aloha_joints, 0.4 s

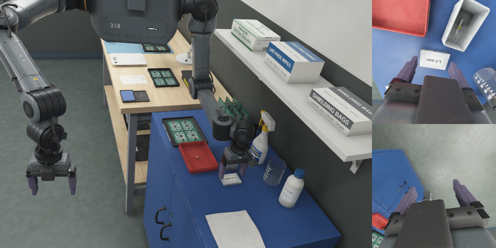R joints 88 27 -113 70 -67 6 135, 576 -223 168, 0 0 -100, 0 -100 0, 94. L joints -1 7 7 94 59 -98 124, 379 395 38, 0 0 -100, -17 99 0, 81. Torso joints 642. Base. Camera 1258 -21 900, -80 18 -57, 13 98 13
[-0.018, 0.114, 0.126, 1.644, 1.030, -1.708, 2.158, 0.86, 1.533, 0.463, -1.965, 1.222, -1.172, 0.104, 2.358, 1.00, 0.642, 0.000, 0.000, 0.000]

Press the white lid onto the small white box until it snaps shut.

[-0.014, 0.099, 0.133, 1.629, 1.031, -1.681, 2.151, 1.00, 1.533, 0.462, -1.964, 1.221, -1.172, 0.105, 2.358, 1.00, 0.642, 0.000, 0.000, 0.000]
